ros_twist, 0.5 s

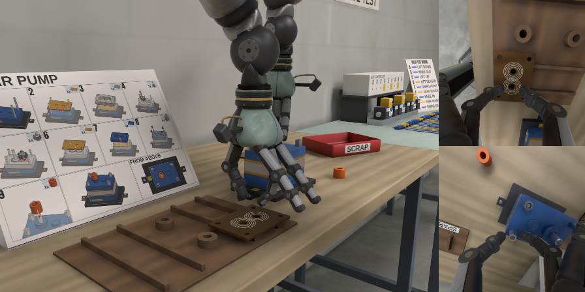R 476 -46 115, 0 0 -100, -47 88 0, 22, tips 0 -20 145, 23 104 128, 0 20 146, -23 101 131. L 343 229 67, 0 0 -100, 100 -1 0, 23, tips 0 21 145, 23 -103 129, 0 -20 146, -23 -103 129. Base. Camera -32 738 287, 65 -73 -21, -75 -66 -1

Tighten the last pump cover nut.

right_twist: {linear: {x: 0.002, y: 0.003, z: -0.001}, angular: {x: 0.00, y: -0.01, z: 2.12}}
right_gripper: {position: 0.022}
right_thumb: {thumb_x: 0.000, thumb_y: 0.000, thumb_z: 0.000}
right_index: {index_x: 0.000, index_y: 0.000, index_z: 0.000}
right_middle: {middle_x: 0.000, middle_y: 0.000, middle_z: 0.000}
right_ring: {ring_x: 0.000, ring_y: 0.001, ring_z: -0.002}
left_twist: {linear: {x: 0.000, y: 0.000, z: 0.000}, angular: {x: 0.00, y: 0.00, z: 0.00}}
left_gripper: {position: 0.023}
left_thumb: {thumb_x: 0.000, thumb_y: 0.000, thumb_z: 0.000}
left_index: {index_x: 0.000, index_y: 0.000, index_z: 0.000}
left_middle: {middle_x: 0.000, middle_y: 0.000, middle_z: 0.000}
left_ring: {ring_x: 0.000, ring_y: 0.000, ring_z: 0.000}
cmd_vel: {linear: {x: 0.000, y: 0.000}, angular: {z: 0.000}}
